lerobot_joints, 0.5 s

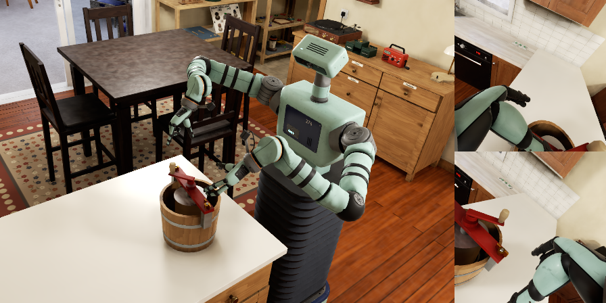R joints 92 68 -66 106 101 -88 93, 529 -170 289, 1 14 -99, 100 -3 0, 60, tips 13 -11 103, 13 88 104, 5 37 62. L joints 67 51 -32 103 83 -89 147, 584 110 323, 32 -81 -49, -77 -52 36, 81, tips 13 10 103, 18 -89 104, 3 -90 105. Torso joints 323. Base. Camera 1201 908 1087, -53 -64 -55, -80 60 7
{"right_j1.pos": 92.3, "right_j2.pos": 67.9, "right_j3.pos": -66.5, "right_j4.pos": 106.5, "right_j5.pos": 101.2, "right_j6.pos": -88.1, "right_j7.pos": 92.9, "right_grip.pos": 74, "right_thumb_x.pos": 12.7, "right_thumb_y.pos": -10.6, "right_thumb_z.pos": 103.2, "right_index_x.pos": 12.8, "right_index_y.pos": 87.5, "right_index_z.pos": 104.3, "right_middle_x.pos": 5.0, "right_middle_y.pos": 36.6, "right_middle_z.pos": 62.4, "left_j1.pos": 67.0, "left_j2.pos": 50.6, "left_j3.pos": -32.4, "left_j4.pos": 103.1, "left_j5.pos": 83.0, "left_j6.pos": -89.0, "left_j7.pos": 146.7, "left_grip.pos": 100, "left_thumb_x.pos": 12.7, "left_thumb_y.pos": 10.4, "left_thumb_z.pos": 103.3, "left_index_x.pos": 17.8, "left_index_y.pos": -89.0, "left_index_z.pos": 104.3, "left_middle_x.pos": 3.4, "left_middle_y.pos": -89.5, "left_middle_z.pos": 105.3, "t1.pos": 323.2, "forward.pos": 0.0, "left.pos": 0.0, "turn_left.pos": 0.0}

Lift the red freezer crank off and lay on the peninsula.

{"right_j1.pos": 92.4, "right_j2.pos": 67.9, "right_j3.pos": -66.4, "right_j4.pos": 106.5, "right_j5.pos": 101.3, "right_j6.pos": -88.1, "right_j7.pos": 92.9, "right_grip.pos": 75, "right_thumb_x.pos": 12.6, "right_thumb_y.pos": -10.2, "right_thumb_z.pos": 103.3, "right_index_x.pos": 13.7, "right_index_y.pos": 89.0, "right_index_z.pos": 104.3, "right_middle_x.pos": 5.5, "right_middle_y.pos": 37.0, "right_middle_z.pos": 62.9, "left_j1.pos": 87.0, "left_j2.pos": 40.0, "left_j3.pos": -58.3, "left_j4.pos": 96.0, "left_j5.pos": 80.4, "left_j6.pos": -99.7, "left_j7.pos": 150.2, "left_grip.pos": 100, "left_thumb_x.pos": 12.7, "left_thumb_y.pos": 10.2, "left_thumb_z.pos": 103.3, "left_index_x.pos": 17.8, "left_index_y.pos": -89.0, "left_index_z.pos": 104.3, "left_middle_x.pos": 3.4, "left_middle_y.pos": -89.4, "left_middle_z.pos": 105.3, "t1.pos": 322.5, "forward.pos": 0.0, "left.pos": 0.0, "turn_left.pos": 0.0}
